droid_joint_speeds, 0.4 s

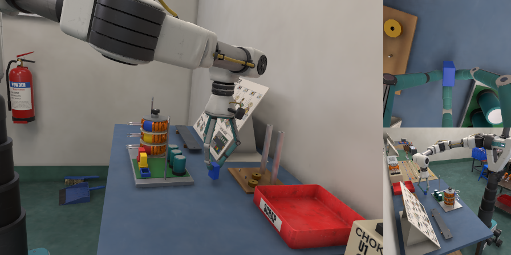R joints 68 58 -75 81 -101 83 52, 556 -353 56, 0 0 -100, -87 50 0, 14, tips 0 -12 199, 12 10 200, -10 6 198. Torso joints 411. Base. Camera 97 -971 373, 50 82 -27, 86 -50 9

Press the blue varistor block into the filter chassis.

[0.20, 0.09, 0.04, 0.26, 0.08, 0.26, -1.15, 0.92, 0.000, 0.000, 0.000, -0.001, -0.004, -0.001, 0.000, 0.000, 0.000, 0.000, 0.000, 0.000, 0.000]
